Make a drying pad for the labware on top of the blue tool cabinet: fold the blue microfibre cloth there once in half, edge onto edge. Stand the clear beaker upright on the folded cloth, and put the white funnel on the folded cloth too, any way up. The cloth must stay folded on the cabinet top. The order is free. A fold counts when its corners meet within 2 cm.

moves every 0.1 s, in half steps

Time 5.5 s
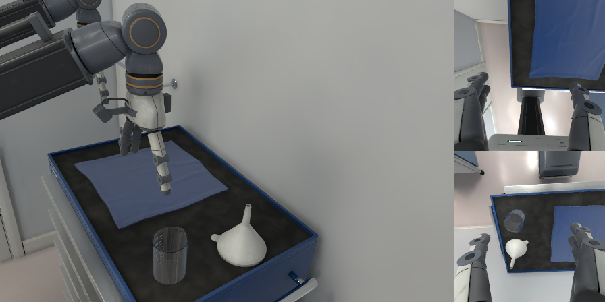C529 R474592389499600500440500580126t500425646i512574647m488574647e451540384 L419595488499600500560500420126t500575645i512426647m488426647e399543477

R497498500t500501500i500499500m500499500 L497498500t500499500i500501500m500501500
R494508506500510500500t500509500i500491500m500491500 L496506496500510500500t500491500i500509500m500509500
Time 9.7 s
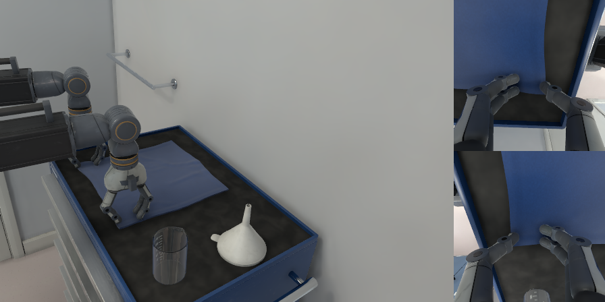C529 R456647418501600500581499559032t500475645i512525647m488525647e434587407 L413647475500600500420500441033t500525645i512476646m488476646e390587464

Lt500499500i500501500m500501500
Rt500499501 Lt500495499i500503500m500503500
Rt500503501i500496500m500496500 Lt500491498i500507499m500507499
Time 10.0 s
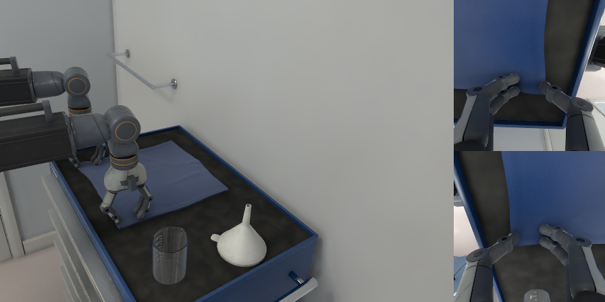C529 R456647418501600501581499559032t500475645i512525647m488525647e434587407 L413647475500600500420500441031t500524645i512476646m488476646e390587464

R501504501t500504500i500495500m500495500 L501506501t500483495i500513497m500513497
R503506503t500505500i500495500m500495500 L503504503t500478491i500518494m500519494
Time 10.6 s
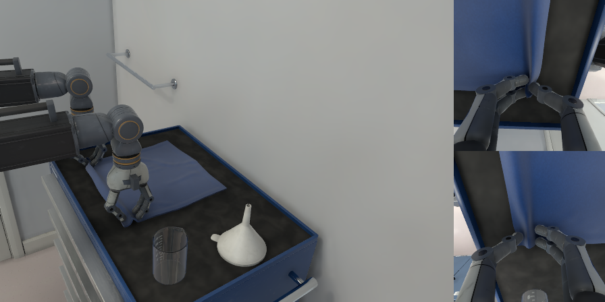C529 R458647419500600500581499559017t500482645i512516646m488516646e435587408 L414648476500600500420500441000t500507640i512491643m488491643e391587465

R504504504t500504500i500496500m500496500 L504500504t500486494i500512496
R504504504t500504501i500496501m500496501 L506500506t500485493m500512495
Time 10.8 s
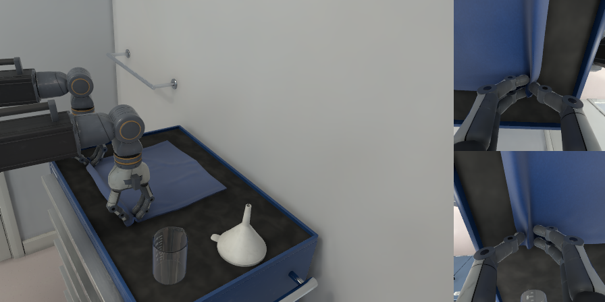C529 R458647420500600500581499559012t500485645i512514646m488514646e436587408 L415647476500600500420500441000t500508641i512491643m488491644e392587465

R506504503t500504501i500496501m500496501 L506500506i500513495m500513495
R506504503t500504500i500496500m500496500 L504502504t500484492
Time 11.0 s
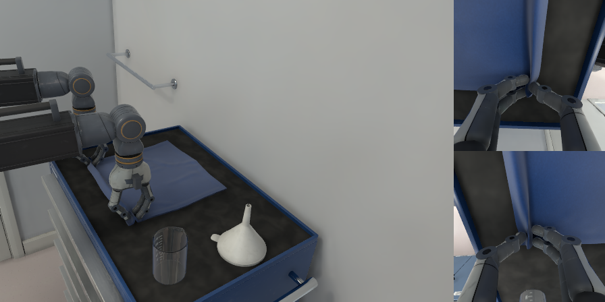C529 R459647420500600500581499559008t500487645i512512646m488512646e436587409 L415647476500600500420500441000t500507641i512491644m488491644e392587466

R506506503t500505500i500495500m500495500 L504502504m500514494
R504506504t500505500i500495500m500495500 L506502506
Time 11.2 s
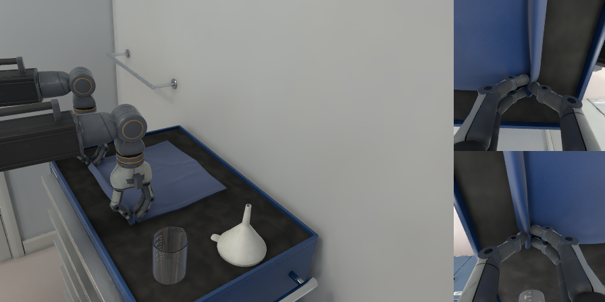C529 R459647421500600500581499559002t500489645i512509646m488509646e437587409 L416647477500600500420500441000t500508641i512492644m488492644e393587466

Rt500499500 L504502504i500514494
R501506501t500500499i500495500m500495500 Lt500483491
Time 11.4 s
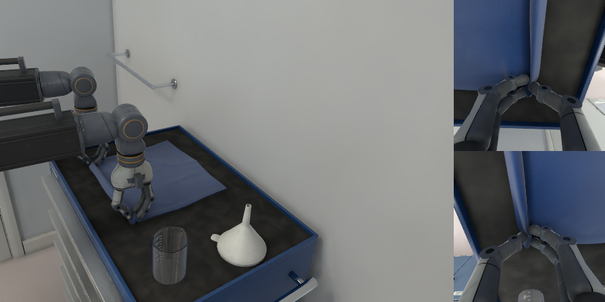C529 R459647421500600500581499559001t500489646i512507647m488508647e437587409 L416647477500600500420500441000t500508641i512492644m488492644e393587467

Ri500494500m500494500
R500502500t500501500m500494500 L501498501
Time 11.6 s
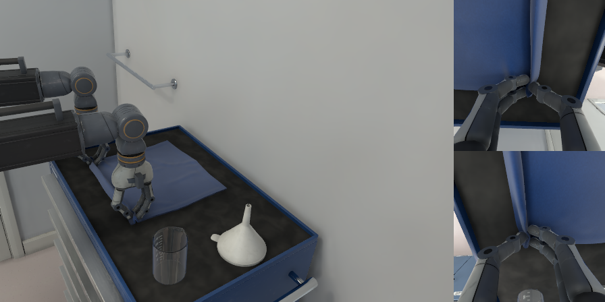C529 R460647421501600500581499559001t500487646i512505647m488506647e437587409 L416647477500600500420500441000t500507641i512492644m488492644e393587467

R506484503t500505498i500496498m500496498 L506480506m500514494
R511464509t500516493i500489494m500488494 L512460510
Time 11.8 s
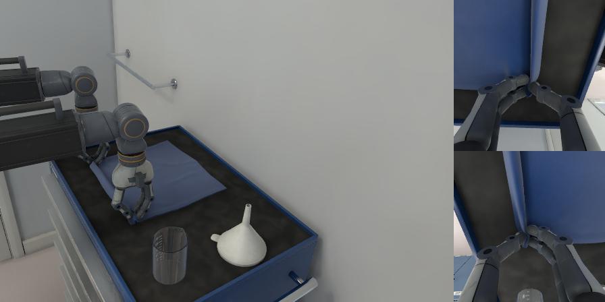C529 R460646421500600500581499559001t500486646i512504647m488505648e438586410 L417646478500600500420500441000t500507642i512491644m488491644e394586467

R518450513501500499500t500526487i500482490m500481490 L519448515500500497500m500515493
R524444519503500494500t500528484i500479488m500479488 L525444518503500494500t500483491
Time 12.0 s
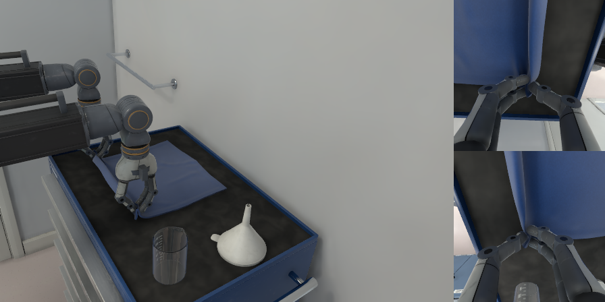C529 R462641423501600501581499559000t500488646i512504647m488504647e440582411 L419641479500600500420500441000t500507642i512491644m488492644e396582468

R538444528507500490500 L538446528507500490500
R551446539510500485500i500480489 L551448539512500486500i500515493
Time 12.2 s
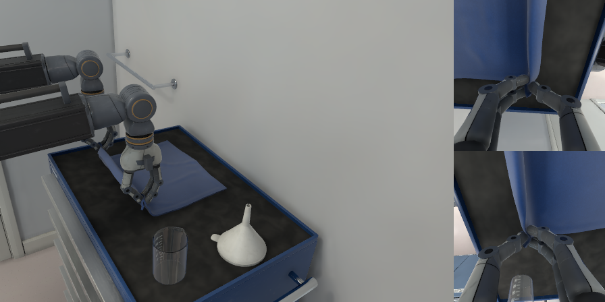C529 R466635426504600503581495559000t500489645i512504646m488504647e442577412 L423635482504600502420504441000t500507642i512491644m488491644e398577470

R561458547515500481500t500526485 L561458547515500481500
R561468547516498479500 L561468547516500476500
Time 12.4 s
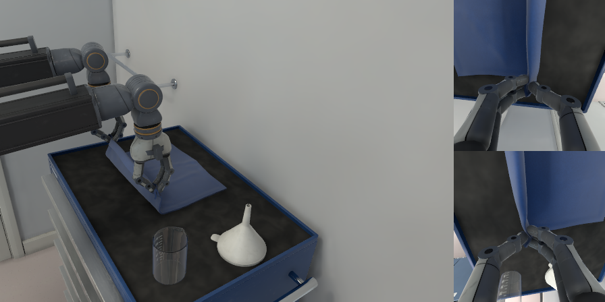C529 R473631431510599508580487558000t500489645i512504646m488504647e445573415 L430631487510599507420512441000t500507642i512491644m488491645e401574472

R539482529510498485500 L539482529512500483500
R512492510504500493500 Lt500483491
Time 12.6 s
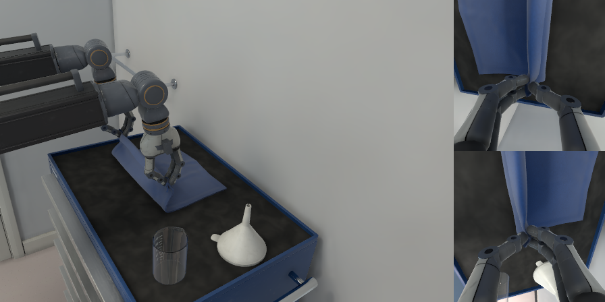C529 R478629435516598512579480558000t500489645i512504647m488504647e447572416 L435629491516598512421520442000t500507642i512491644m488491645e402573473

hold
hold
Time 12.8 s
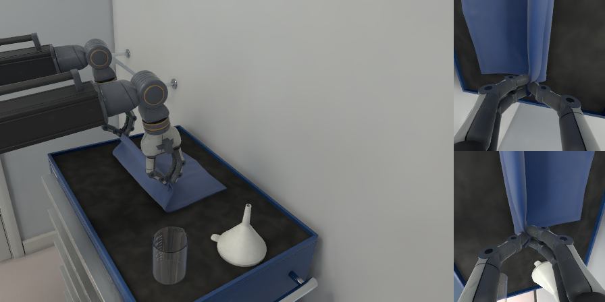C529 R479629435517598512579479558000t500489645i512504647m488504647e446572416 L435629491517598512421521442000t500507642i512491645m488491645e402573473

R497498497 Lm500516493
Li500516493
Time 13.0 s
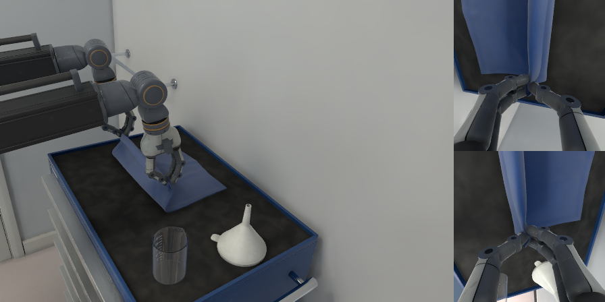C529 R478629435517598512579479558000t500489645i512504647m488504647e446572416 L435629491517598512421521442000t500506642i512491645m488491645e402573473

R497498497
R497498497 Lt500482490
hold
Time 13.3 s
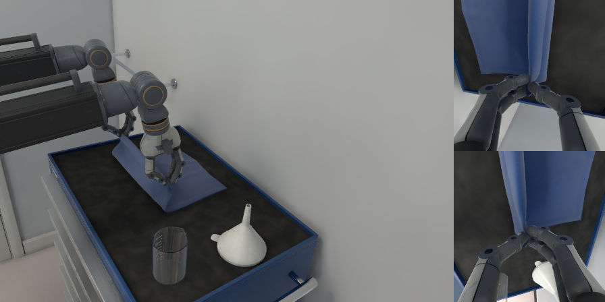C529 R478629434517598512579479558000t500489645i512504647m488504647e446573415 L435629491517598512421521442000t500507642i512491645m488491645e402573473

hold
Li500516492m500517492
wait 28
R523502525507500490500 L523502525507500490500
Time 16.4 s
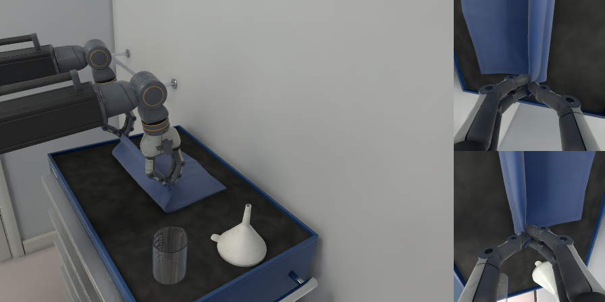C529 R478629434517598512579479558000t500490645i512504646m488504647e446573415 L435629491517598512421521442000t500507642i512491645m488491645e402573473

R551508551513500482500 L548510548515500481500
R564518561518500478500 L559522557516500476500
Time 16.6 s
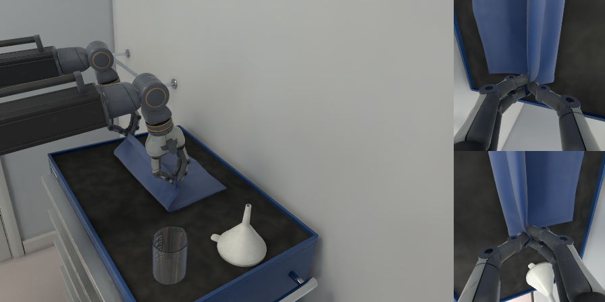C529 R482630438521596516578474557000t500490645i512504647m488504647e448574418 L438629494521596516422526443000t500507642i512491645m488491645e403575475

R564528555518500478500 L558528549516500476500
R553532544515500481500 L549532539515500481500
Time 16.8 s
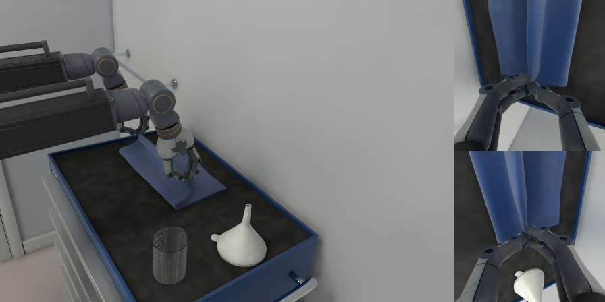C529 R491633446530593522575462555000t500490645i512504647m488504647e451578420 L447633502531593522426538445000t500506642i512491645m488491645e405579477

R542534535510500485500 L539532532510500488500
R533534529507500490500 L530534526507500490500i500517492
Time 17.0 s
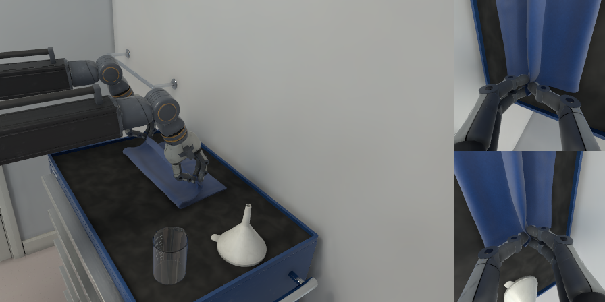C529 R496637450535590526573457553000t500490645i512504647m488504647e453583422 L451637505535590526427543446000t500506642i512491645m488491645e407583478

R529534525506500492500 L526532522506500492500
R518520513 L514520512
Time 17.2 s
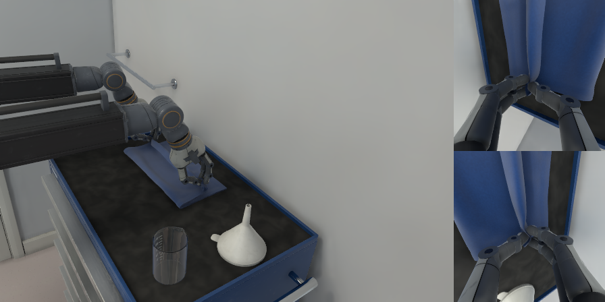C529 R499641453537589527572454552000t500490645i512504647m488504647e455587424 L454641508537589528429546447000t500506642i512491645m488491645e409587479

R504504504
hold
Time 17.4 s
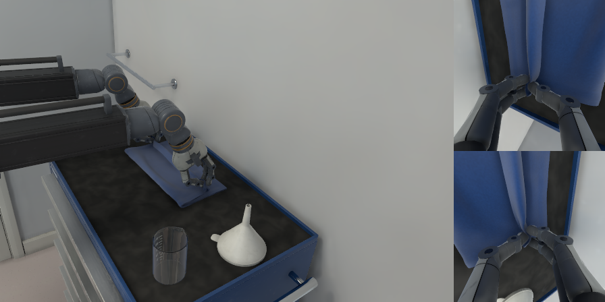C529 R500642453538588528571453552000t500490645i512504647m488504647e455588424 L455642509538588528429547447000t500506642i512491645m488491645e409588480

L499498499
R499498499
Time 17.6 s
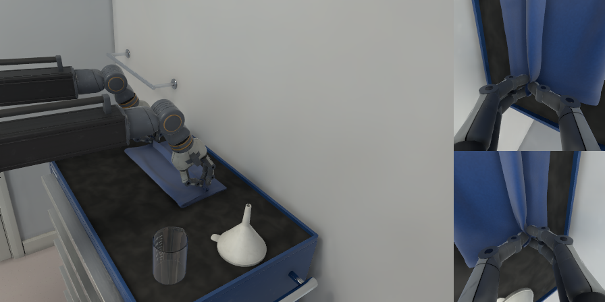C529 R500642453538588528571453552000t500490645i512504647m488504647e455588424 L455642509538588528429547447000t500506642i512491645m488491645e409588480

hold
hold
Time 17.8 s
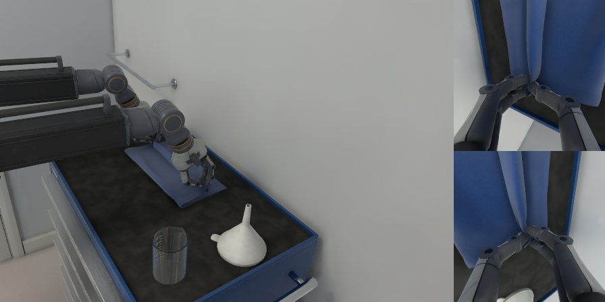C529 R500642453538588528571453552000t500490645i512504647m488504647e455588424 L455642509538588528429547447000t500506642i512491645m488491645e409588480

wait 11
Rt500525486
Rt500517491i500489493m500489493 Lt500490494i500509495m500509495
Rt500497498i500509499m500508499 Lt500508501i500493500m500493500
